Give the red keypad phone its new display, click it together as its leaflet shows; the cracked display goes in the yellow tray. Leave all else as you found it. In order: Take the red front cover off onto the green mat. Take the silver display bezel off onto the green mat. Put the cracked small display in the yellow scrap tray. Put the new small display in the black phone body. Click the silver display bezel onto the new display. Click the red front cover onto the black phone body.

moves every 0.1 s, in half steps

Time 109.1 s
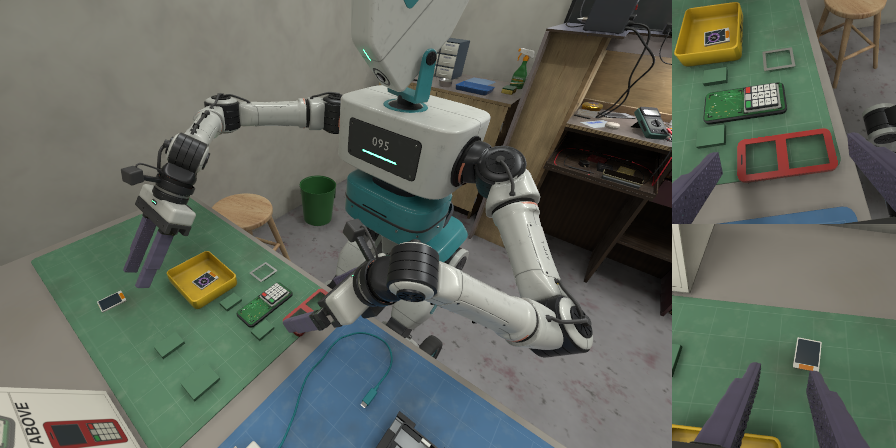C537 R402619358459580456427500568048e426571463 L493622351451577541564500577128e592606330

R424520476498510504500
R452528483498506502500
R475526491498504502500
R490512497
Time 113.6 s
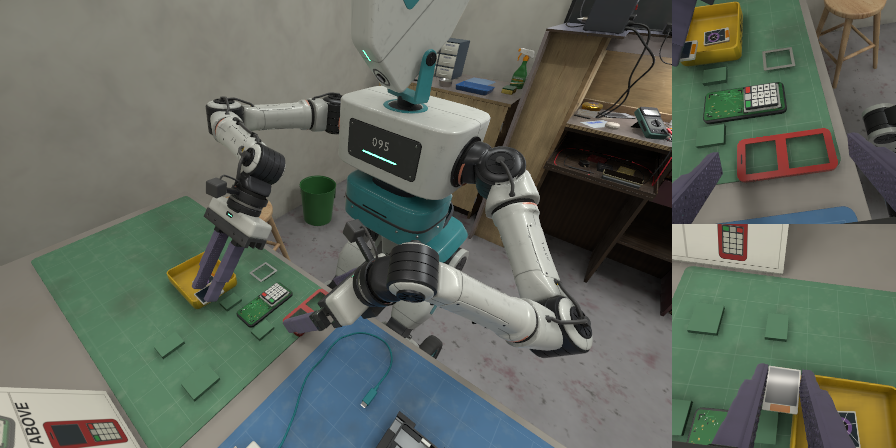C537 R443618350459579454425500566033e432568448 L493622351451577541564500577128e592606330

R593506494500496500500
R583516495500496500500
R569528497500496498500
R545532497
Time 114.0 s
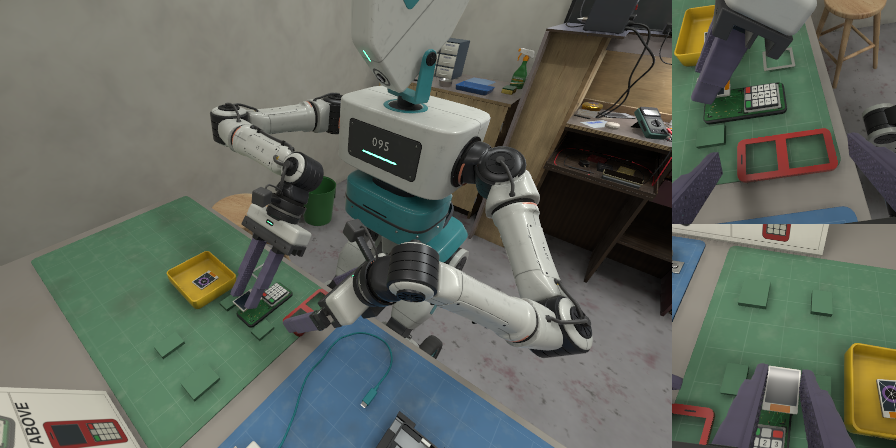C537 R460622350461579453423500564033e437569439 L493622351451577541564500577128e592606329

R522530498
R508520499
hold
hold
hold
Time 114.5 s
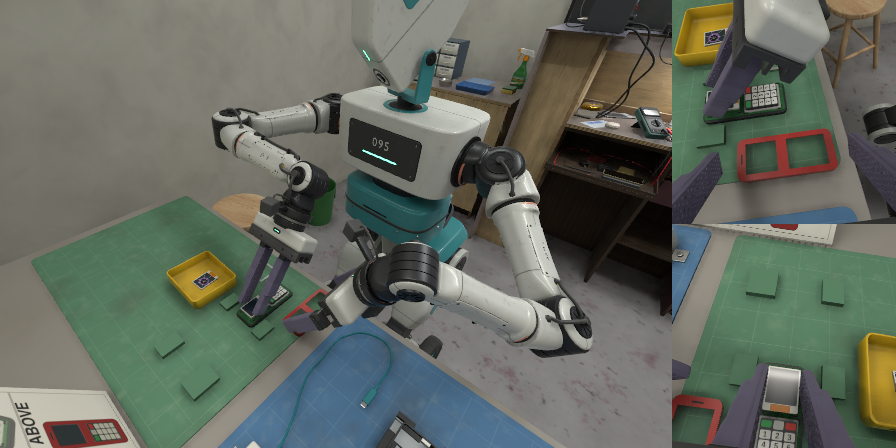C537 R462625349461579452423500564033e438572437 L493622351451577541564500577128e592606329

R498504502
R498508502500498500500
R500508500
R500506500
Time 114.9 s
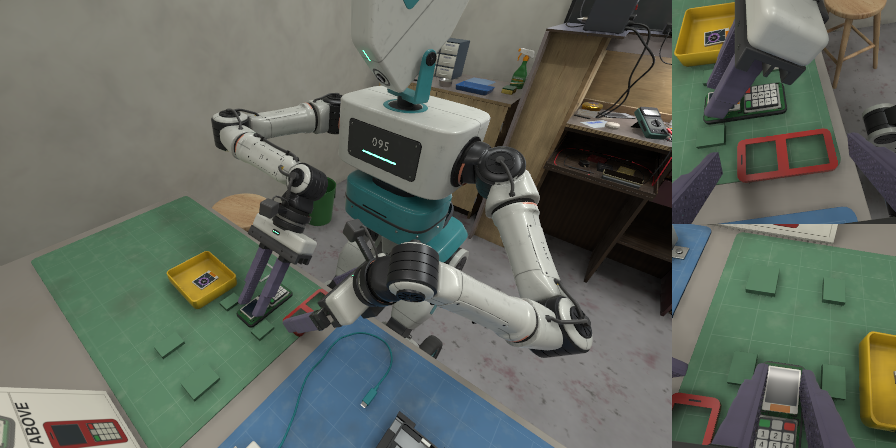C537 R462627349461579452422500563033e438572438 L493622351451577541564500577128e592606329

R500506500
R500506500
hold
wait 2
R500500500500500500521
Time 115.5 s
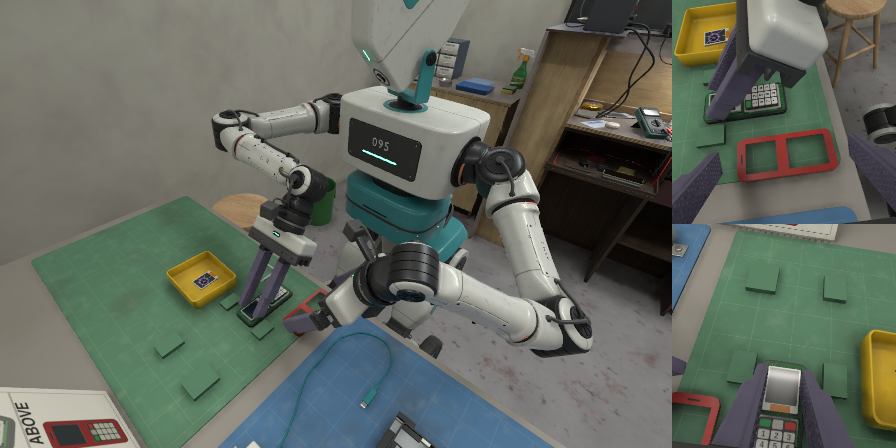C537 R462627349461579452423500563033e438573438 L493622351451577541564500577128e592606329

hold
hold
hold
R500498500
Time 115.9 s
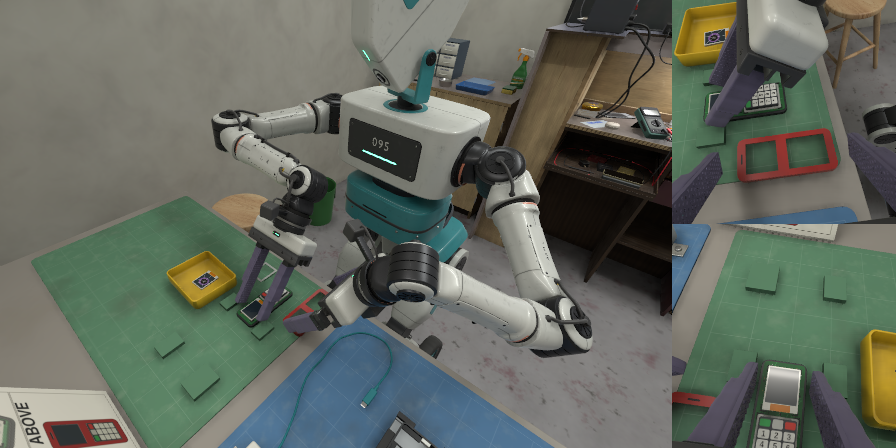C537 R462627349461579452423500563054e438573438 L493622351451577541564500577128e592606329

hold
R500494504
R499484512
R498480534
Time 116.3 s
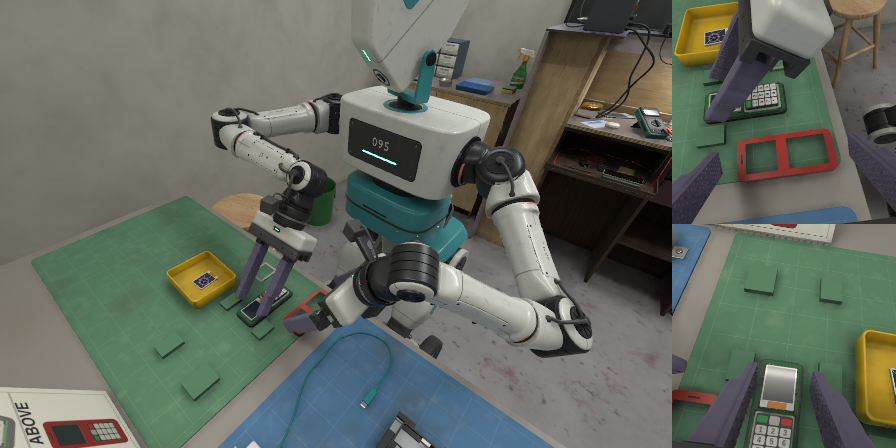C537 R462625351461579452423500563054e437572439 L493622351451577541564500577128e592606329

R497486564502500498500
R497494584504502498500
R497498590504502498500
R498500580
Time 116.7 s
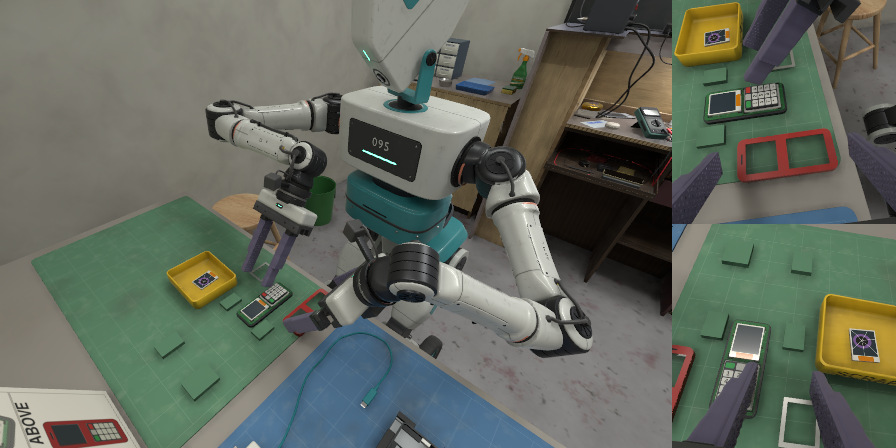C537 R461624369462580454423500563054e431571449 L493622351451576542564500577128e592606330

R498502562502500498500
R498504538
R498502516
hold
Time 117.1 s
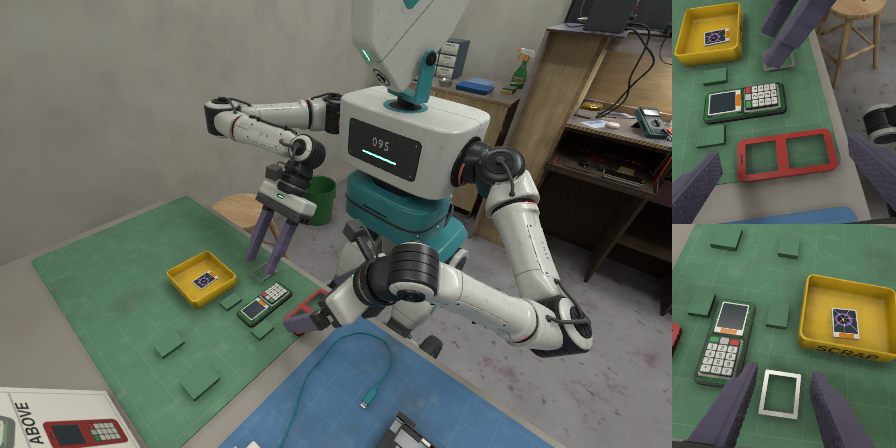C537 R461624376462580454423500563054e428571455 L493622351451576541564500577128e592606330

hold
hold
hold
R500512500 L491506507
R500524500 L485512512
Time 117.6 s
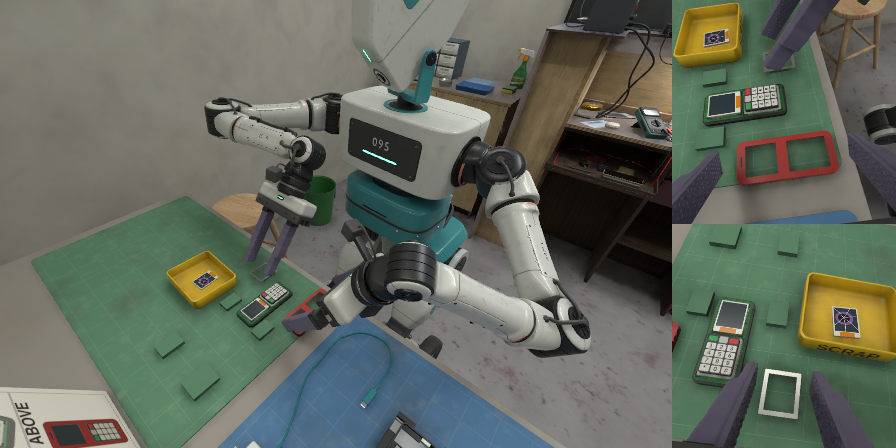C537 R461626376462581454423500564054e428571455 L492623352451576542564500577128e591607330

R500526500 L482522514
R500520500 L487528511
R502512500 L493526505
R500504500 L498522502
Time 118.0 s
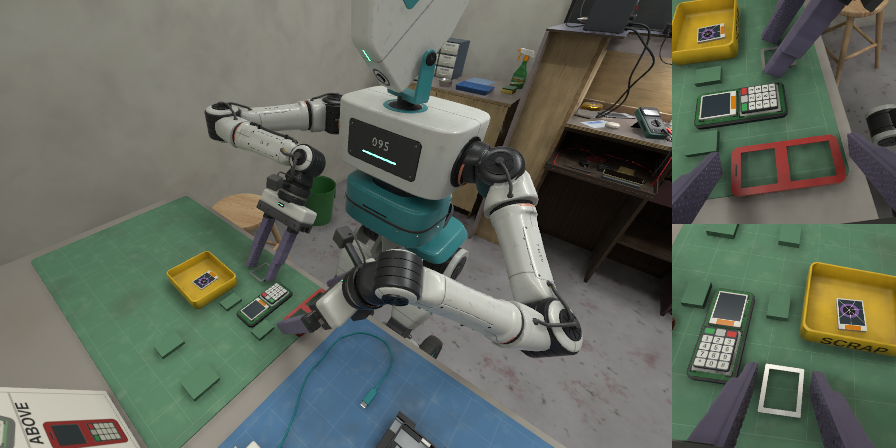C537 R461629376462581454423500564054e428574455 L489628353451577541564500577128e590609331

L500514500
hold
hold
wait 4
R498498498
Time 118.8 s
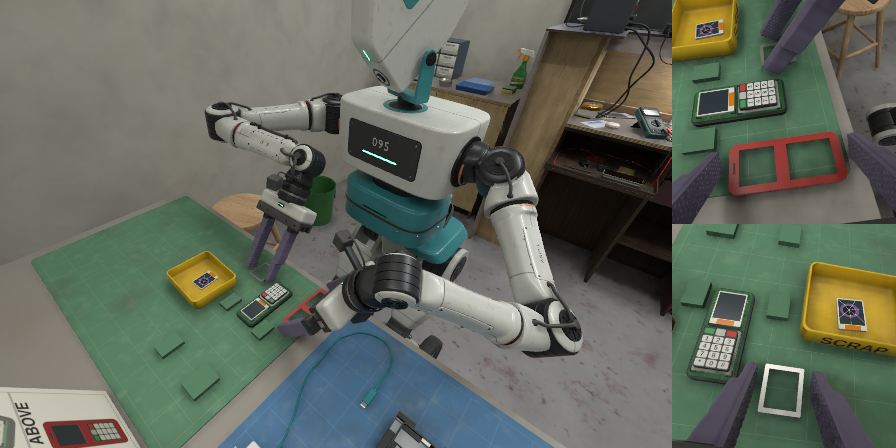C537 R461629376462581454423500564054e428574455 L489629353451577541564500577128e590610331

hold
R500500500
hold
R500500500502500500460 L500500500500500500460
R500500500502500498460 L500500500500500500460
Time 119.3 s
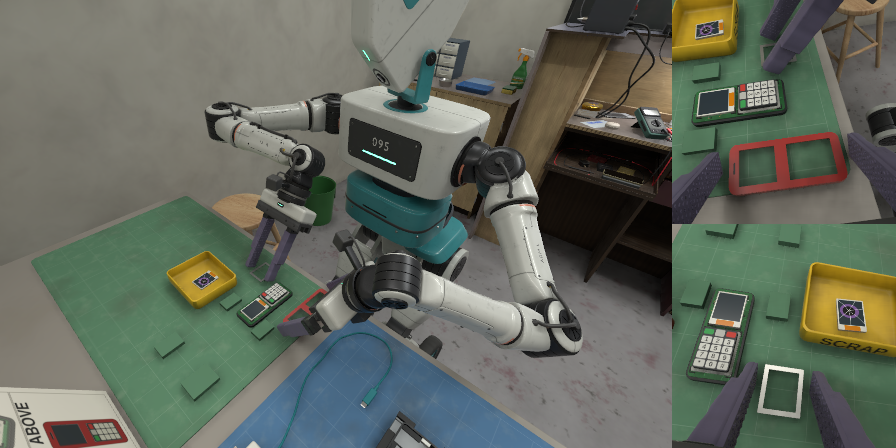C537 R460629376462581455423500564054e428574455 L489629353451577541564500577128e590610331

R500500500500500500460 L500500500500500500460
hold
R500500500500500500460
L500500500500500500460
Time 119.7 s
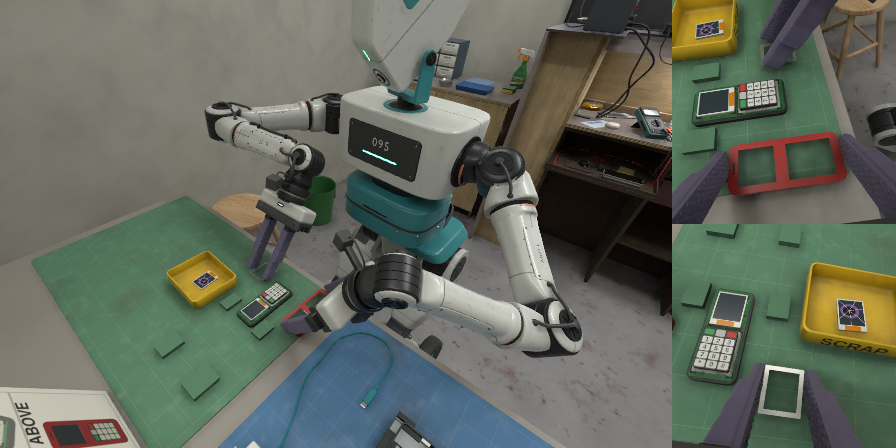C537 R461629376463581455423500563040e428574455 L489629353451577541564500577113e590610331

L500498500500500500490
R500494500 L500494500500500500490
R500486500 L502486500500500500490
R500474500 L509474493
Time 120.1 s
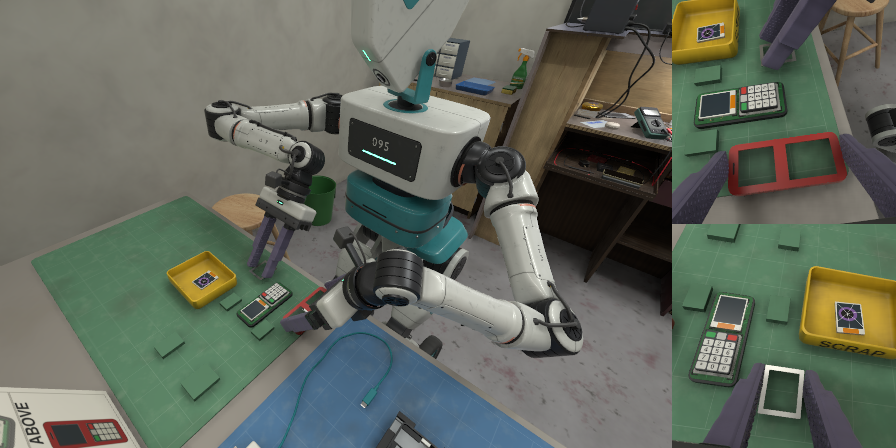C537 R460627376463581455423500564040e428573455 L490627353451577541564500577113e590609331

R500470500 L515470488
R500480500 L513480489
hold
hold
hold
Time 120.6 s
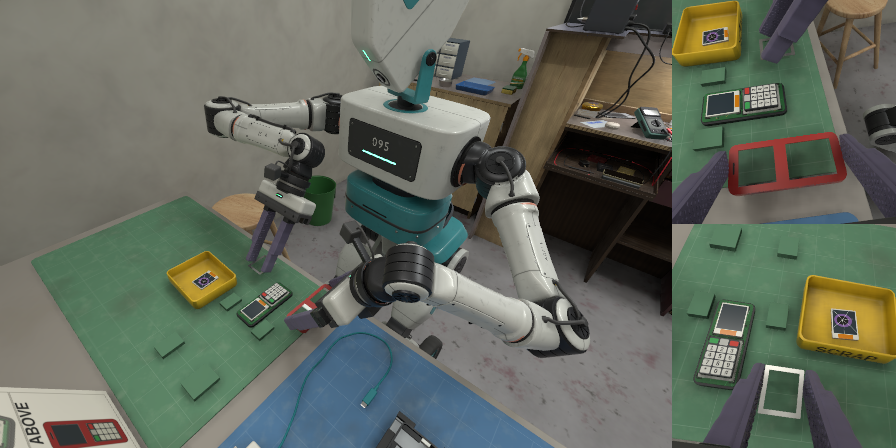C537 R460623376463581455423500564040e428571455 L492623352451577541564500577113e591607330

R502498480
R503498456
R503498432
R503498418
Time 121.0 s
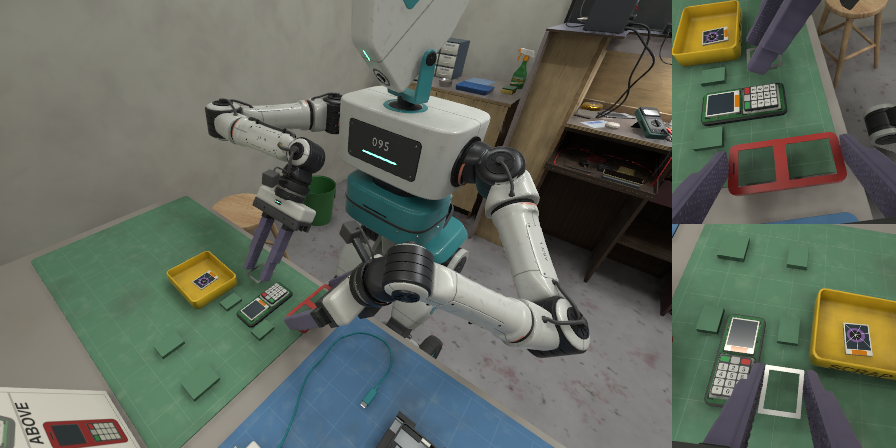C537 R461623367463581455423500564040e431570449 L492623352451577541564500577113e591607330

R503500416
R502502420
R502506440
R502512464
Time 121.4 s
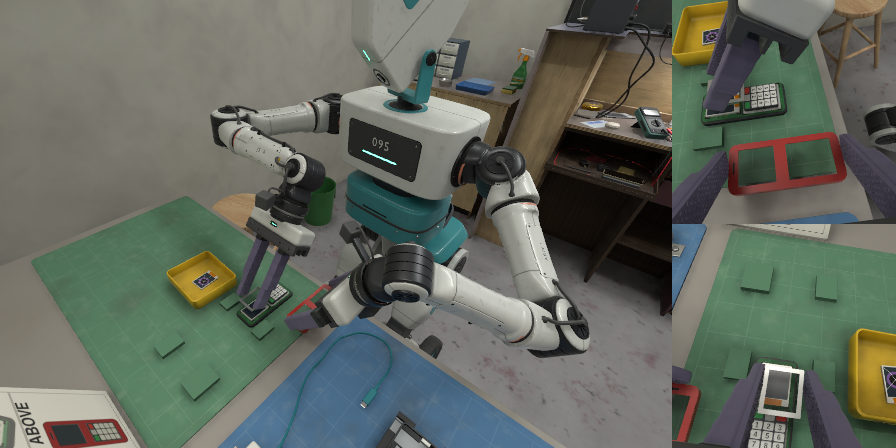C537 R461623352463581456423500564040e438571438 L492623351451577541564500577113e591607330

R500508484
hold
R500500500
hold
hold
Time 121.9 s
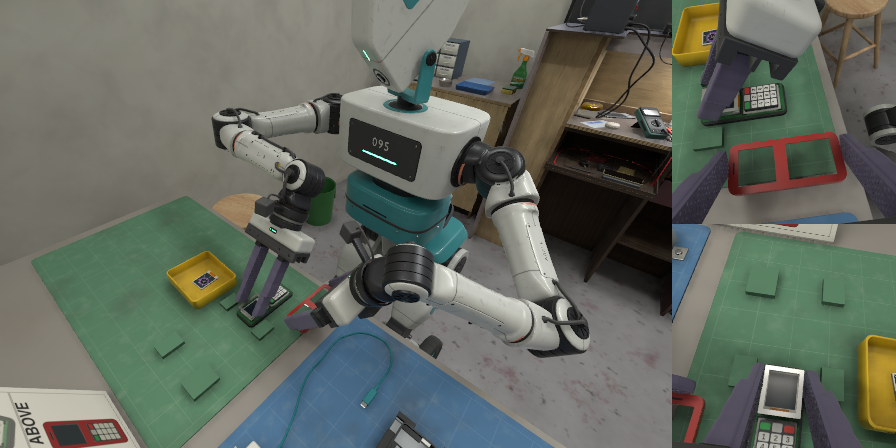C537 R461625349463581455423500563040e439572437 L492623352451577541564500577113e591607330

hold
R500504500
R500508500
R500510500
R502510500
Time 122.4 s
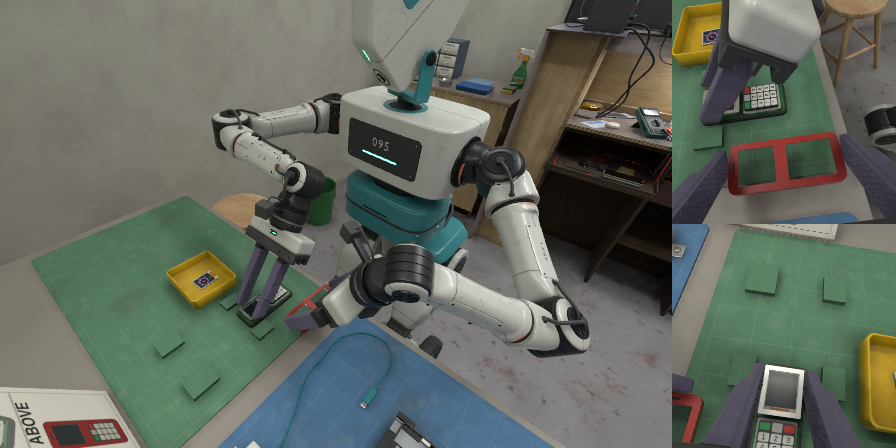C537 R461626349463581455423500564040e439572437 L492623352451577541564500577113e591607330

R502510500
R500510500
hold
hold
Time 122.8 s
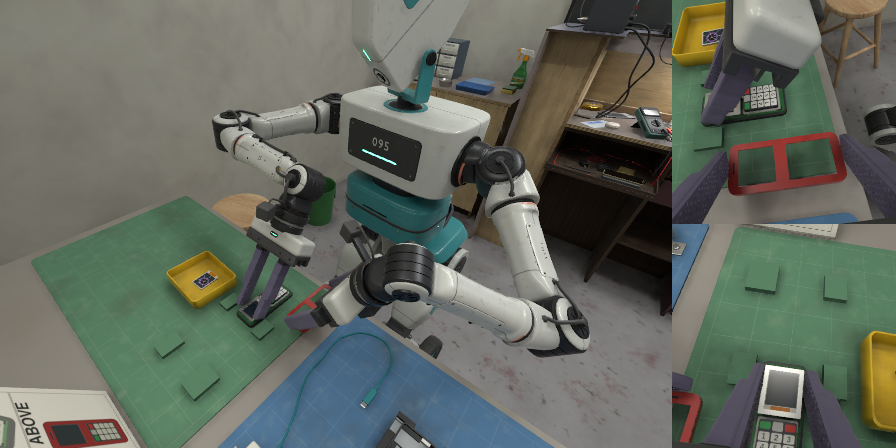C537 R462627349462581454423500564040e439573437 L492623352451577541564500577113e591607330

R500502500e500494500
R500498500e500492500
R500494500e502492498
R500490500
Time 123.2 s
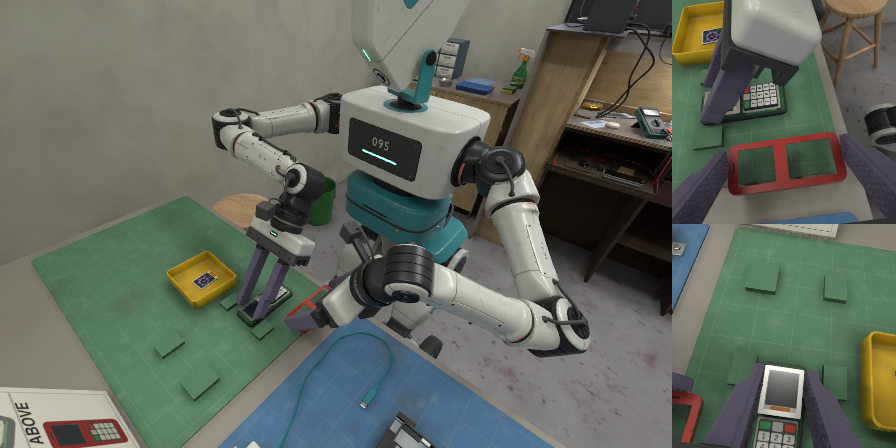C537 R462627349463581455423500564040e439572437 L492624352451577541564500577113e591607330

hold
hold
hold
hold
R500504500
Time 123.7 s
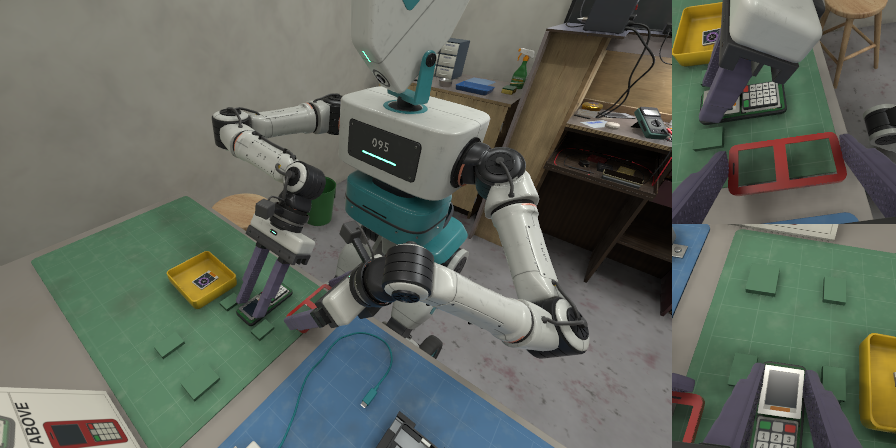C537 R462626349463581455423500564040e439571437 L492623352451577541564500577113e591607330

R500508500
R500508500
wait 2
R500500500500500500518
hold
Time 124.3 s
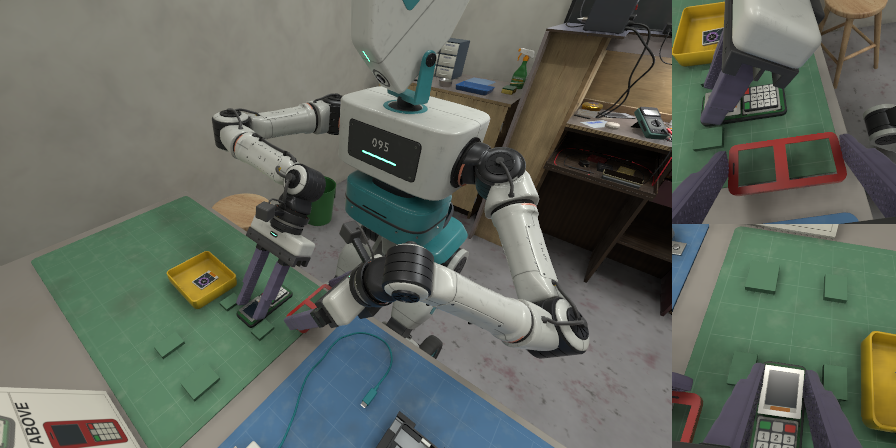C537 R462627349463581455423500564040e439572437 L492623352451577541564500577113e591607330

hold
hold
hold
hold
R500496502
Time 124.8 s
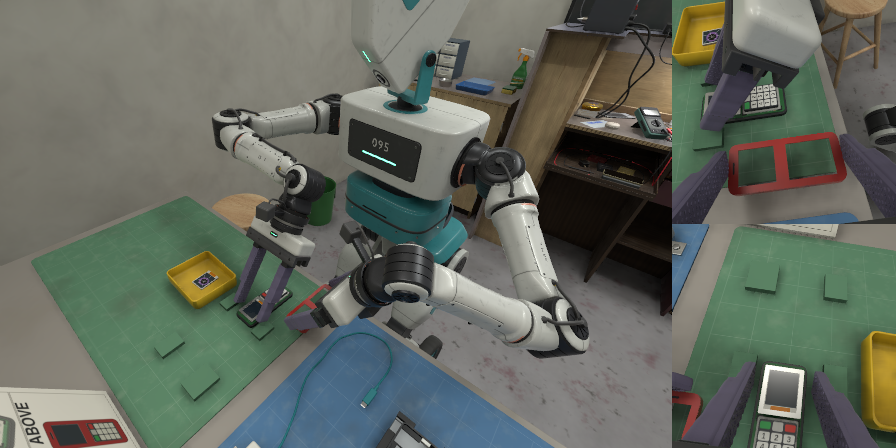C537 R462627349463581455423500564058e439572437 L492623352451577541564500577113e591607330

R500482504500498500500
R497466512500494500500 L496500502
R492456533498490502500 L481498504
R486452555496486502500 L461498508
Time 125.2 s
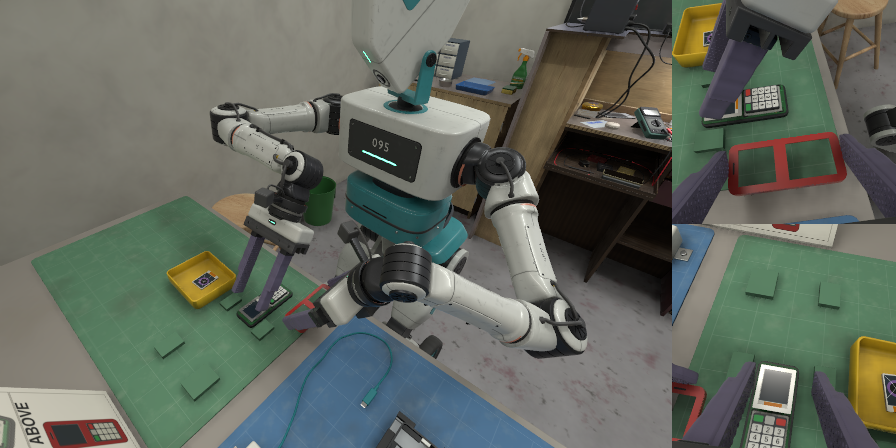C537 R461621352464580452420500560058e436569441 L490623352451577541564500577113e589607330

R480456572496482502500 L438498514
R480460580496480502500 L424498518
R480466580496482504500 L420498520
R482472573498484504500 L424500516
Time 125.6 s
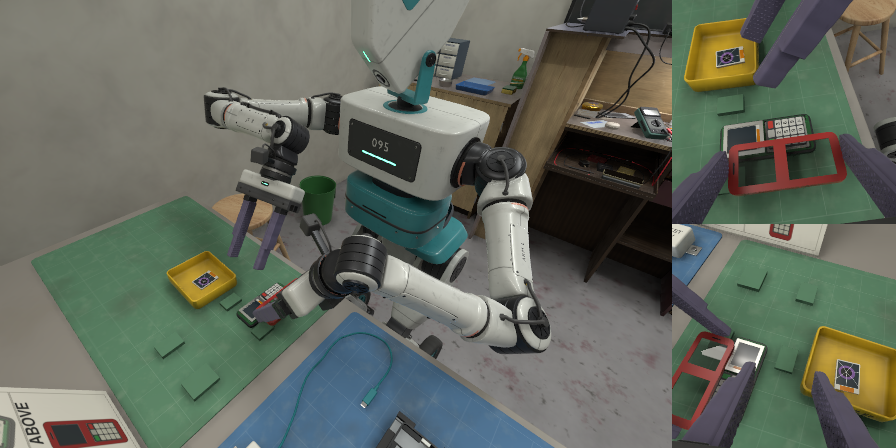C537 R456611369470577444413501549058e427566462 L475623355451577542565499576113e574607330

R486480557500486502500 L441506510
R490486541500490500500 L461510508
R496492522 L481506504
hold
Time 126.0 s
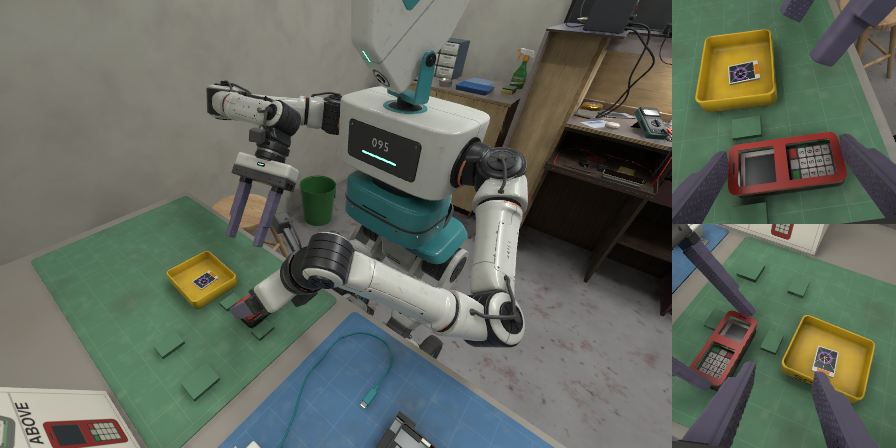C537 R454608378473577441409500542058e424566474 L466624357451577541564500577113e566606332

hold
hold
L502504500
L504508500
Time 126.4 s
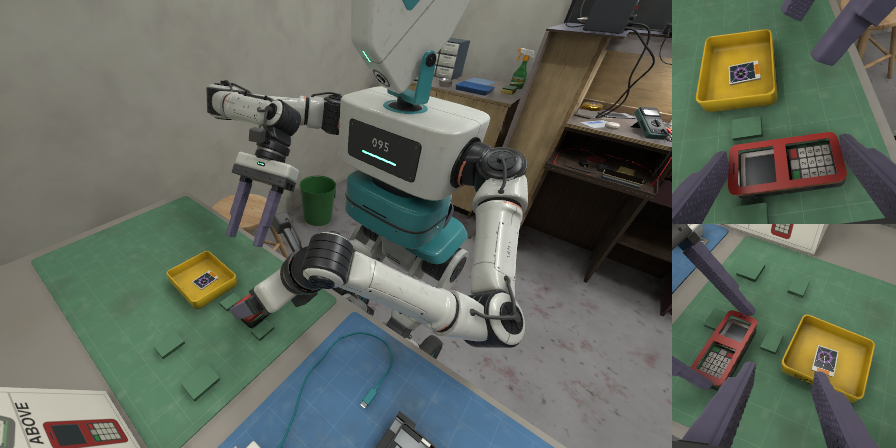C537 R454608378473577442409500542058e424566474 L466625357451577541564500577113e566606332

L504510500
L502510500
L500510500
L500508500
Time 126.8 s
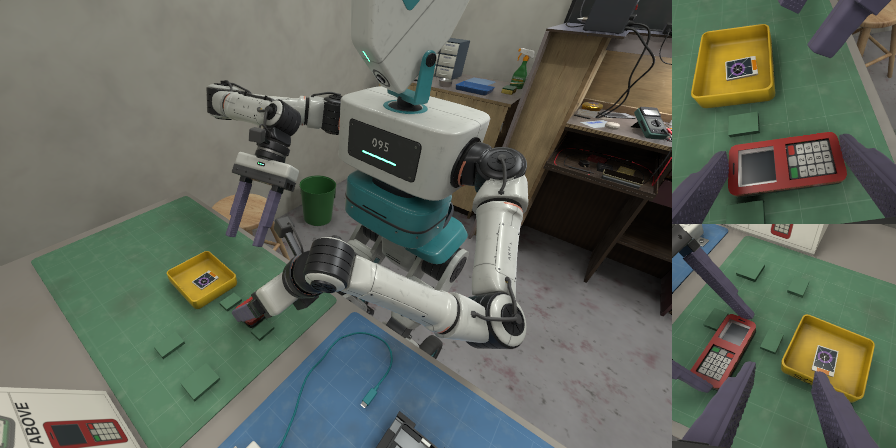C537 R454608378473577442409500542058e424566474 L466627357451577541564500577113e567607332

L500508500
L500510500500498500500
hold
hold
L500502500
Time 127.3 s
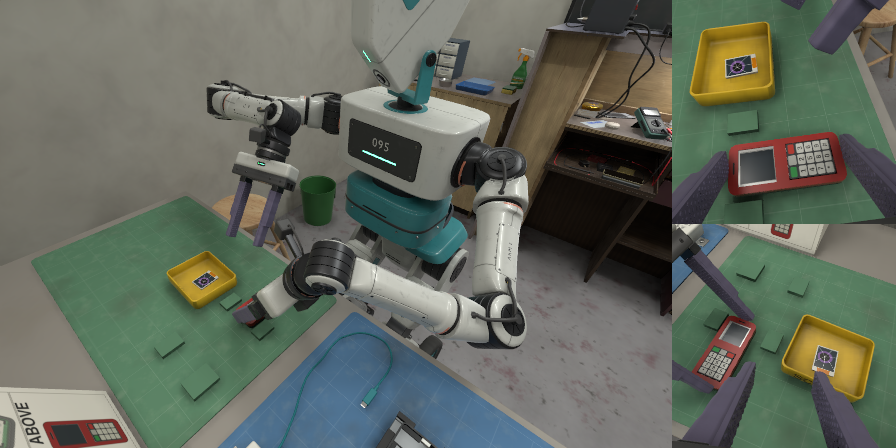C537 R454608378473577442409500542058e424566474 L466628357450576541564500577113e567608333

L500498500
L500494500
L500490500
hold
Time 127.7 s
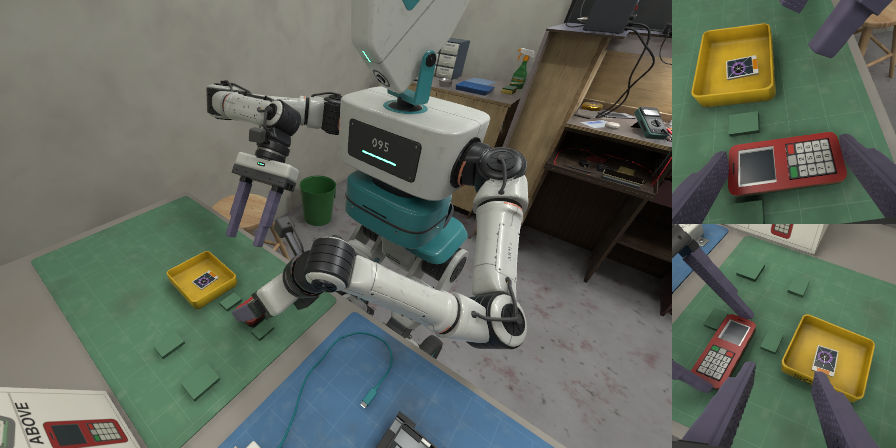C537 R454608378473577442409500542058e424566474 L466626357450577541563500577113e567607332

hold
hold
L500504500
L500508500
hold
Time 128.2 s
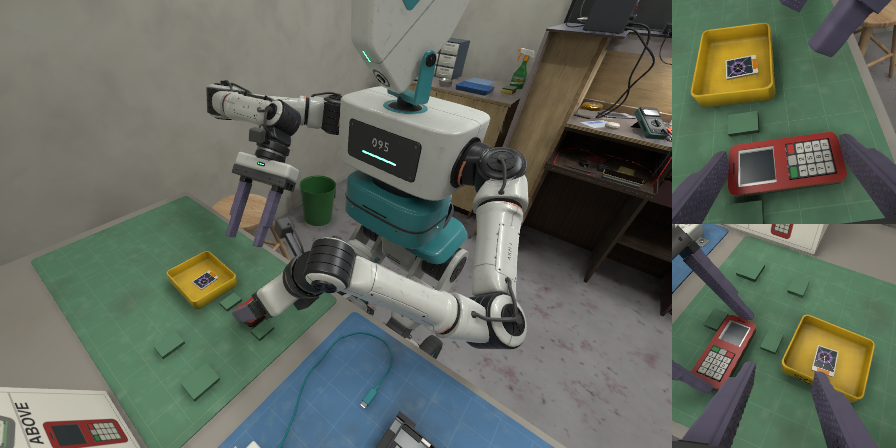C537 R454608378473577442409500542058e424566474 L466627357450577541563500577113e567608332

hold
L500500500
hold
L500500500500500500515
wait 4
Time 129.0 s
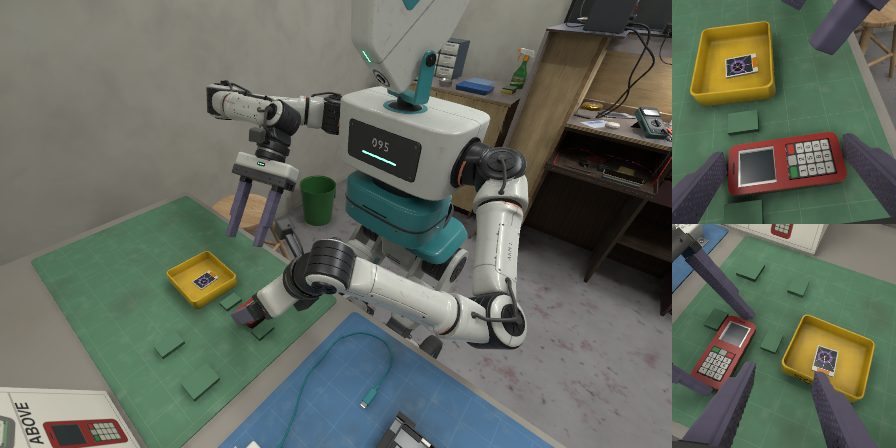C537 R454608378473577442409500542058e424566474 L466628357450577541563500577128e568608332

hold
L500498500
L502482498
L507464495
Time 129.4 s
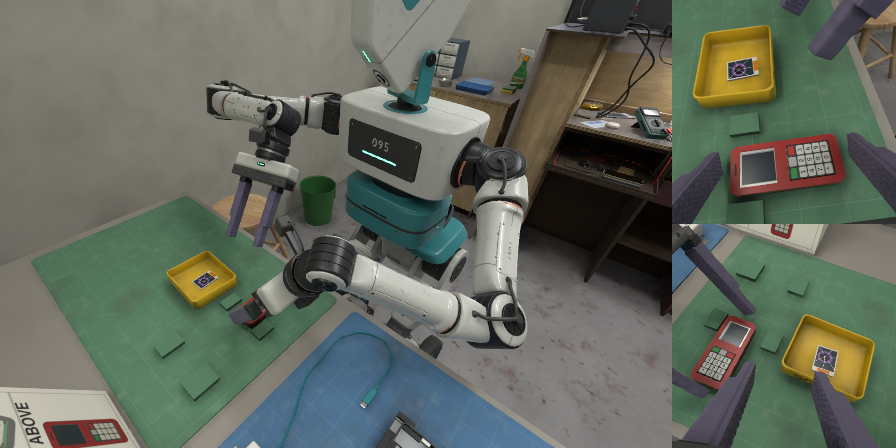C537 R454608378473577442409500542058e424566474 L466625357450577541563500577128e567607332

L515448488
L522436480
L529434477
L529440477
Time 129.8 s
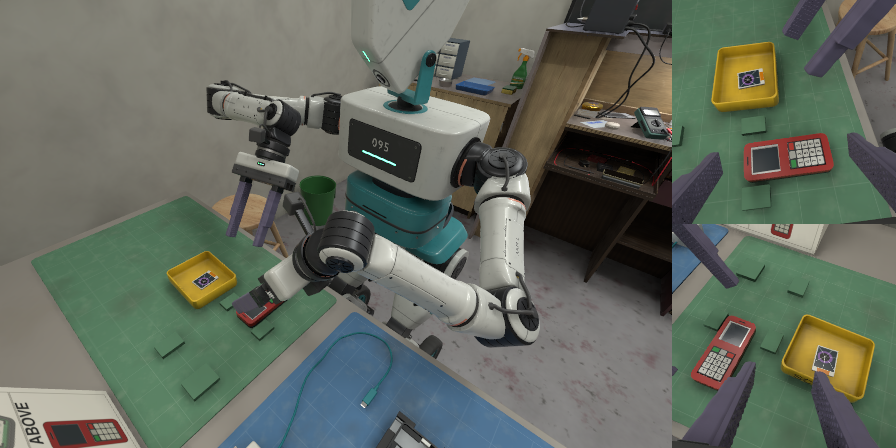C537 R454608378473577442409500542058e424566474 L472611353450577541563500577128e568601329

L524454478
L518466484
L509484493
L502494498
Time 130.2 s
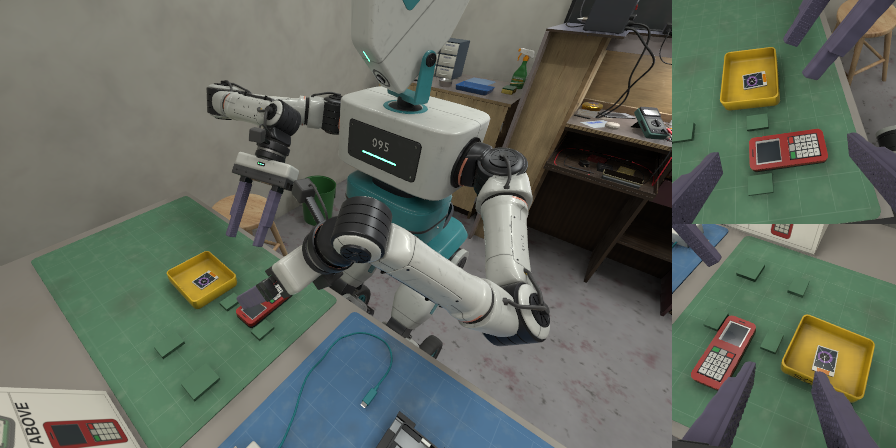C537 R454608378473577442409500542058e424566474 L475605350450577541563500577128e570597328

hold
hold
hold
hold
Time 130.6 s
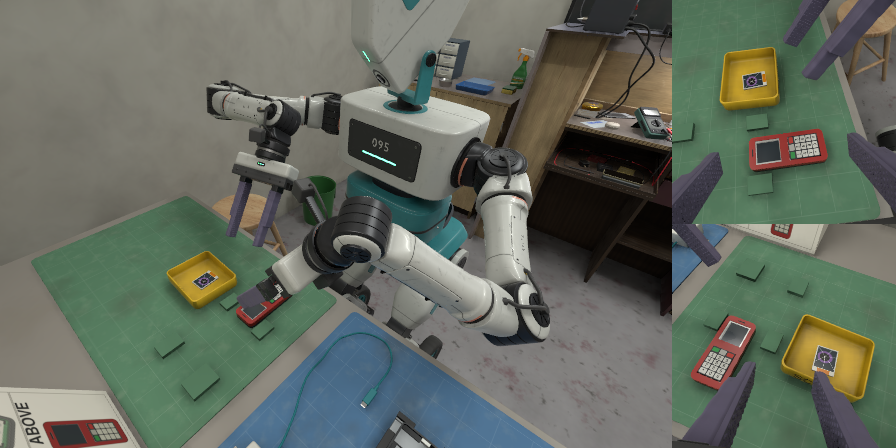C537 R454608378473577442409500542058e424566474 L475605350450577541563500577128e570597328

hold
hold
hold
hold
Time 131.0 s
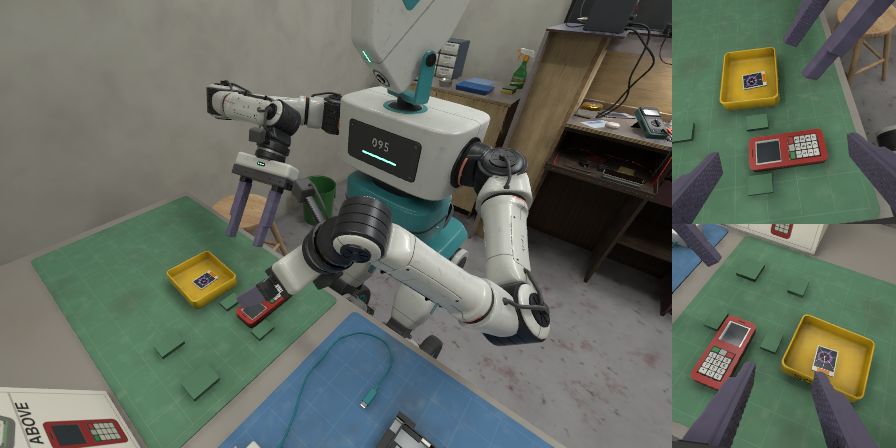C537 R454608378473577442409500542058e424566474 L475605350450577541563500577128e570597328

done
